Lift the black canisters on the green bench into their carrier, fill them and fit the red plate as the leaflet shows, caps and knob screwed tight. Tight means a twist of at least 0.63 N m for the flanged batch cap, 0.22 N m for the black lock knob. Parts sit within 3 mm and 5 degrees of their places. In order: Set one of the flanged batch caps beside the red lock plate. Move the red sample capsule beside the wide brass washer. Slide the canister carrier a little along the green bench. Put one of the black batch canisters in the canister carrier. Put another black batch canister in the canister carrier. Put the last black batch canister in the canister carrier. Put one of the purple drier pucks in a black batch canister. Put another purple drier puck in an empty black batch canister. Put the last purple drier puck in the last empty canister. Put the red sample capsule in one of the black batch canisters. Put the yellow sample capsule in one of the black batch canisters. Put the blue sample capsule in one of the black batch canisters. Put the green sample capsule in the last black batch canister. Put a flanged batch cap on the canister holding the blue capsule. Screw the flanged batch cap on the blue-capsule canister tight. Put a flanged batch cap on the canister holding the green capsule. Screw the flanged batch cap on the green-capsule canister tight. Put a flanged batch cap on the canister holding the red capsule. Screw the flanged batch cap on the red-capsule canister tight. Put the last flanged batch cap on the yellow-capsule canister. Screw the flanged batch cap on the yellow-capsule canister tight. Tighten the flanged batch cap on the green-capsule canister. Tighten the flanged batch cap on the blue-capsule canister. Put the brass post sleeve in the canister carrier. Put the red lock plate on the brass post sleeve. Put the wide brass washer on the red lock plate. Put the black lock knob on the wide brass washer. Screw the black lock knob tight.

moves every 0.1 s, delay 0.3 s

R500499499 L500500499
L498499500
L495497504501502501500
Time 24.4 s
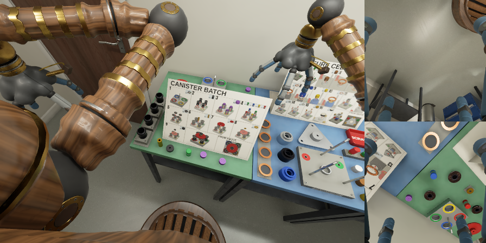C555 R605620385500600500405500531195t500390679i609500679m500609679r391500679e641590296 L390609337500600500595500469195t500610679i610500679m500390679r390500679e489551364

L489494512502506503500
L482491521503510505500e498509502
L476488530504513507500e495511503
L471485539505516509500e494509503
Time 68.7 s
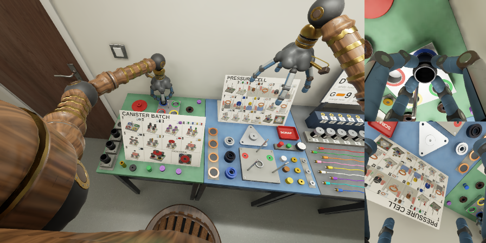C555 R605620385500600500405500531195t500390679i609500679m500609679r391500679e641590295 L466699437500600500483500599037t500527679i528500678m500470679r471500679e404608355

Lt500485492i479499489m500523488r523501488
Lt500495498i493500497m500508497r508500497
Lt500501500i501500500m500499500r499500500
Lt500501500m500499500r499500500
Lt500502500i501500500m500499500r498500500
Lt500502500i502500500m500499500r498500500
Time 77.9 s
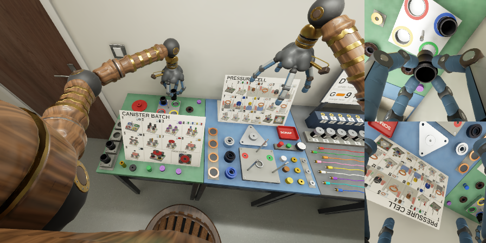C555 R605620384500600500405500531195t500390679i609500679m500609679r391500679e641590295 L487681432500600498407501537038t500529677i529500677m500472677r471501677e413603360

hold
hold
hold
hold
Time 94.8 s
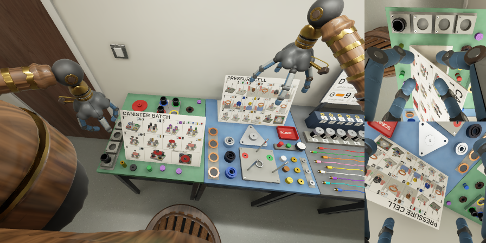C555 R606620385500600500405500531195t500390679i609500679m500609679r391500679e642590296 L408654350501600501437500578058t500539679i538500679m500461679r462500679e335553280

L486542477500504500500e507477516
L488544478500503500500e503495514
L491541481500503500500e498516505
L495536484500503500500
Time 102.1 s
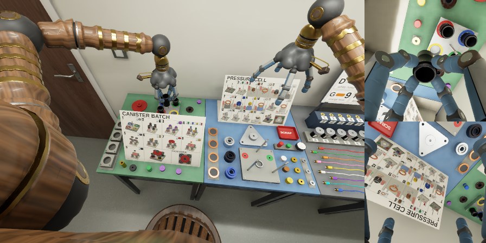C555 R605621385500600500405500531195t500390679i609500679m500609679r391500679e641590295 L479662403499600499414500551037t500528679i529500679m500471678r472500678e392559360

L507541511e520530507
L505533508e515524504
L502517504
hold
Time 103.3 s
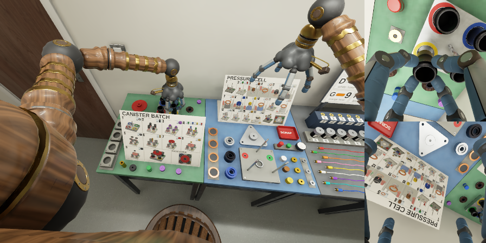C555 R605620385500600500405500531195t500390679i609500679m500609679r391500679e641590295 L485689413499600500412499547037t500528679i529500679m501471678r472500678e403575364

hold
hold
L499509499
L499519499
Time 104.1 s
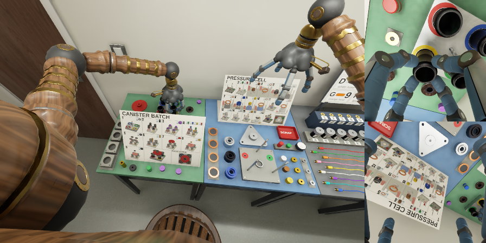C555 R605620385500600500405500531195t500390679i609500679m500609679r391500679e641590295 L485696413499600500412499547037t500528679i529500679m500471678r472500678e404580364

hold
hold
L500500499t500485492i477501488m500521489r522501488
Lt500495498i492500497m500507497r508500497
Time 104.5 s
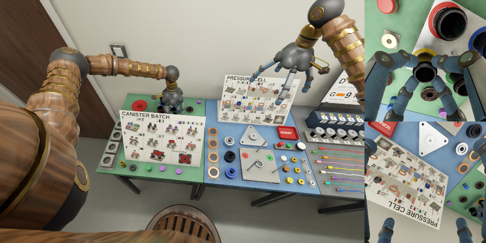C555 R605620385500600500405500531195t500390679i609500679m500609679r391500679e641590295 L485699413499600501412499547037t500528679i529500679m500471678r472500678e405581364

Lt500501500i501500500m500499500r499500500
Lt500501500i501500500m500499500r499500500
Lt500502500i501500500m500499500r499500500
Lt500502500i502500500m500498500r498500500
Lt500505500i506500500m500495500r495500500
Lt500505500i506500500m500494500r494500500
Lm500496500
hold
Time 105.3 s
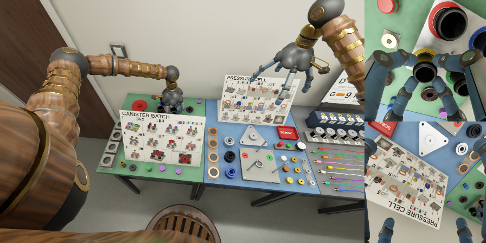C555 R605620385500600500405500531195t500390679i609500679m500609679r391500679e641590295 L485699413499600501412499547044t500532679i532500679m500468679r469500679e405581364

L500497499i500500499
L500487499500499500500
L499476499
L494467498500497500500e492482499
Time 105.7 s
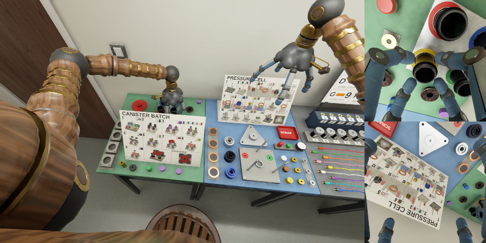C555 R605620385500600500405500531195t500390679i609500679m500609679r391500679e641590295 L485699413499600501412499547053t500536679i537500679m500463679r463500679e405581364

L487463498500494500500e487478497
L475468498499492500500e479481492
L464477497499491500500t500497500i498500500m500502500r503500500e473485488
L456486496499489499500t500495500i496500500m500505500r506500500e470490485
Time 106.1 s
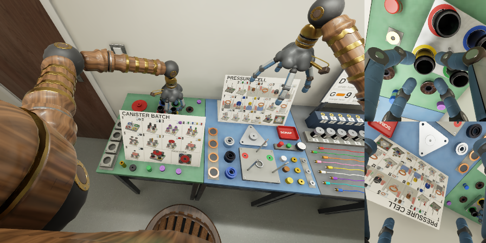C555 R605620385500600500405500531195t500390679i609500679m500609679r391500679e641590295 L483688413499600501410499543053t500536679i537500678m500463679r463500679e399573363

L452495496499488500500t500495500
L450502496500487500500i496500500m500504500
L451508495500486500500t500496498i495500498m500505498r505500497e473506481
L452511496499486500500t500500499i498500500m500501500r501500500e477506482
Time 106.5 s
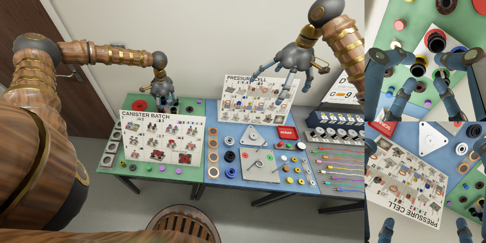C555 R605620385500600500405500531195t500390679i609500679m500609679r391500679e641590295 L466679412500600500404500529047t500533679i534500679m500466679r467500679e385567356

L453513496500487500500t500501500e478506482
L453516496500487500500e480510482
L454518496500487500500e482510483
L455520496500489500500
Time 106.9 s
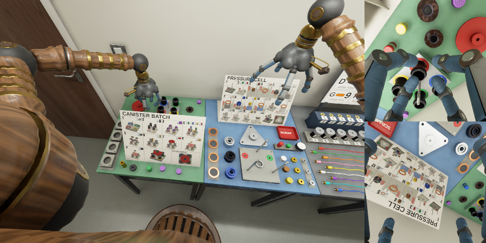C555 R605621385500600500405500531195t500390679i609500679m500609679r391500679e641591295 L445684411500600500400500508041t500530678i530500678m500470678r470500678e372570346

L458522495500490500500
L466521496500492501500
L477520497500495501500
L489511498
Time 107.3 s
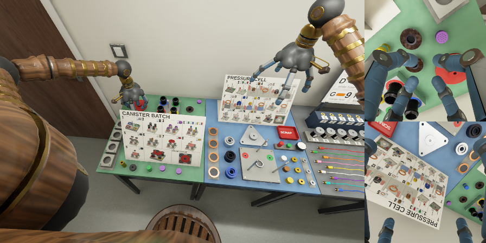C555 R605619385500600500405500531195t500390679i609500679m500609679r391500679e642590295 L424692410501600500401501490042t500531679i531500678m500469679r469500679e363573337

hold
L500499499
L501499499
hold
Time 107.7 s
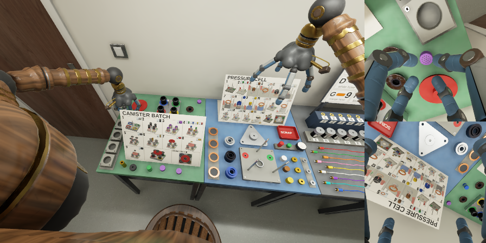C555 R606619385500600500405500531195t500390679i609500679m500609679r391500679e642590295 L416699409501600499401501483042t500531679i531500678m500469679r469500679e362577334

hold
hold
L501498498
hold
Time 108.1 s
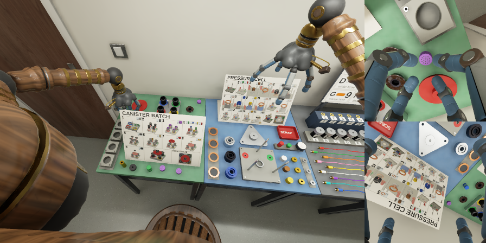C555 R605620385500600500405500531195t500390679i609500679m500609679r391500679e642590295 L415699409500600500401500483042t500531679i531500678m500469679r469500679e361577335

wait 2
L501512499e506509504
L501524499501500500500e509516506
L501527498e510518507
L501522499
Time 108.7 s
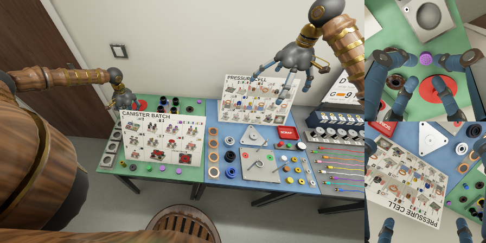C555 R605620385500600500405500531195t500390679i609500679m500609679r391500679e642590295 L416699409500600500401500483042t500531679i531500678m500469679r469500679e362578335

L502512498
hold
hold
Lt500498500i498500500m500502500r503500500
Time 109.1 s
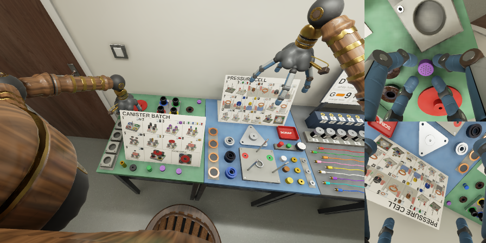C555 R605620385500600500405500531195t500390679i609500679m500609679r391500679e642590295 L416711409501600500401500483042t500531679i531500678m500469679r469500679e364585336

L500499499t500492500i492500500m500508500r509500500
Lt500489500i489500500m500512500r512500500
Lt500489500i489500500m500511500r506500499
Lt500495500i495500500m500506500r506500499
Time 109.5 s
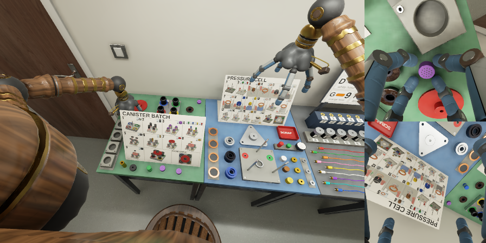C555 R605620385500600500405500531195t500390679i609500679m500609679r391500679e642590295 L416711409500600500401500483040t500530679i530500679m500470679r471500679e364585336

Lt500498498i496500497m500504497r506500497
Lt500495496i492500495m500509494r510500495
Lt500492495i488500493m500513492r514500493
Lr513500493
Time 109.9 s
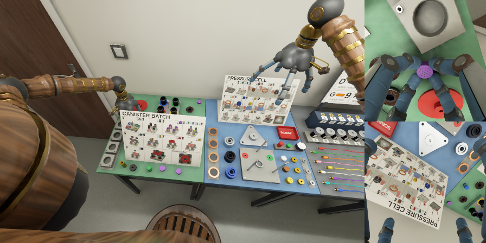C555 R605620385500600500405500531195t500390679i609500679m500609679r391500679e642590295 L416711409500600500401500483025t500522680i523500680m500477681r477500680e364585336

Lr512500494
hold
hold
L502487500
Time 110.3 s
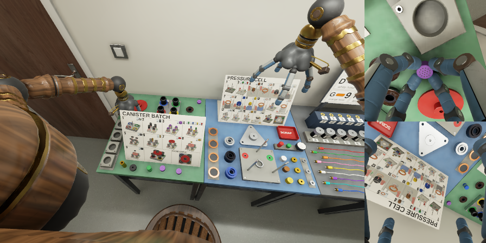C555 R605620385500600500405500531195t500390679i609500679m500609679r391500679e642590295 L416712409500600500401500483024t500522679i523500679m501478679r479500679e364585336

L505474502
L515466507
L528464512e515482520
L536466518
L542472522
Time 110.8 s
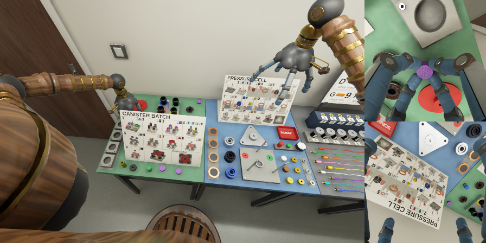C555 R605620385500600500405500531195t500390679i609500679m500609679r391500679e642590295 L417704410500600501401500483024t500522679i523500679m501478679r479500679e364580337

L544477523
L544481523e536499529
L545485523e539499529
L546488523e542502528
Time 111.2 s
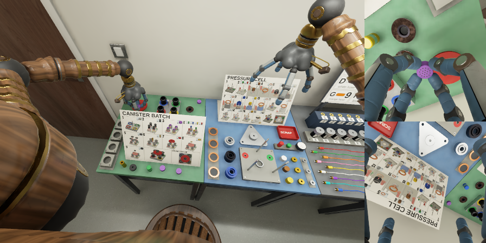C555 R605620385500600500405500531195t500390679i609500679m500609679r391500679e641590295 L434690419500600500401500483024t500522679i523500679m501478679r479500679e374574347

L547493524e544507526
L545498523e547509525
L534507517
L522510511
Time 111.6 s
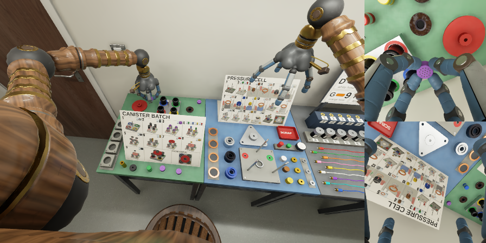C555 R605621385500600500405500531195t500390679i609500679m500609679r391500679e641591295 L454685430500600500401500483024t500522679i523500679m501478679r479500679e391575359

L510508504m499511495
hold
hold
hold
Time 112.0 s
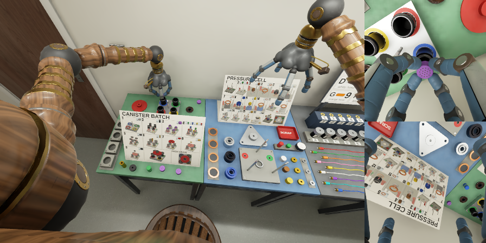C555 R605621384500600500405500531195t500390679i609500679m500609679r391500679e641590295 L467689437500600499401500483024t500522679i523500679m501478679r479500679e402579363

L499505500
L499511500
L499508499
L500502499
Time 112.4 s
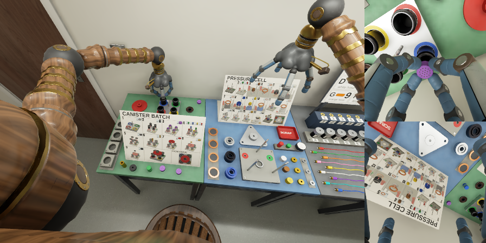C555 R605620385500600500405500531195t500390679i609500679m500609679r391500679e641590295 L467689437500600500401500483024t500522679i523500679m501478679r479500679e402580364

L500503499
L500506498
L500504498
hold
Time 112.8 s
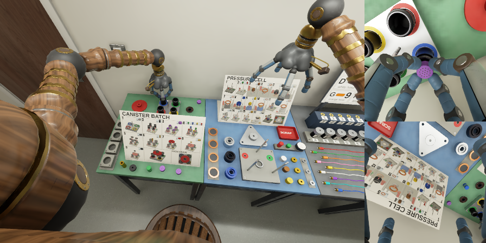C555 R605620385500600500405500531195t500390679i609500679m500609679r391500679e641590295 L467692437500600500401500483024t500522679i523500679m501478679r479500679e403582363

hold
Lt500494497i491499495m499509496r508500496
Lt500498499i497500499m500503499r503500499
Lt500501500i501500500m500499500r499500500
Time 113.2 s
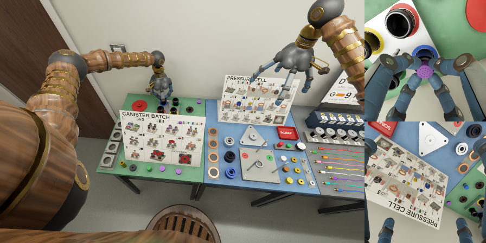C555 R605620385500600500405500531195t500390679i609500679m500609679r391500679e641590295 L467694437500600500401500483024t500522679i523500679m501478679r479500679e403583363

Lt500501500i501500500m500499500r499500500
Lt500502500i502500500m500498500r498500500
Lt500502500i502500500m500498500
Lt500504500i504500500m500496500r496500500
Li503500500
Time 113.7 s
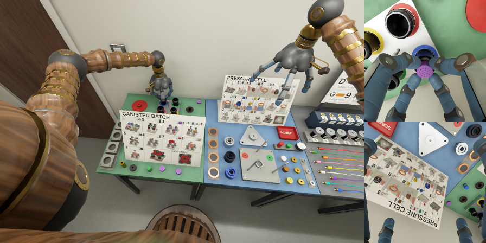C555 R605620385500600500405500531195t500390679i609500679m500609679r391500679e641590295 L466694437500600500401500483028t500523679i524500679m500476679r477500680e403583363

hold
hold
hold
hold
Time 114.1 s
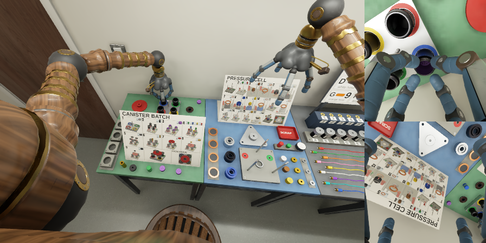C555 R605620385500600500405500531195t500390679i609500679m500609679r391500679e641590295 L466694437500600500401500483035t500527679i528500679m500472679r473500679e403583363

L500485493m500500499r499500499
L500470487e493481501
L500460480500499500500e486473498
L501457472500498500500e481473494
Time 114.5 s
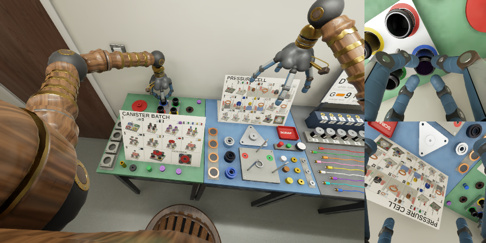C555 R605620384500600500405500531195t500390679i609500679m500609679r391500679e641590295 L467692436500600500401500483036t500528679i528500679m500472679r473500679e402581363

L502456468500497500500e482473493
L503457467499496499500e483473492
L504460464499496499500
L505462462499496500500t500503500i503500500m500497500r497500500
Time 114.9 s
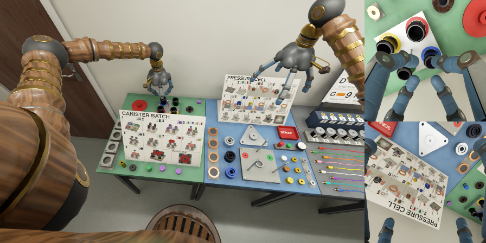C555 R605620385500600500405500531195t500390679i609500679m500609679r391500679e641590295 L467674426500600502402501480036t500528679i528500679m500472678r472500679e392567360

L507463460499496500500
L508466458499495499500e489477491
L509469456499495499500e492477492
L510471454500495499500e493480492
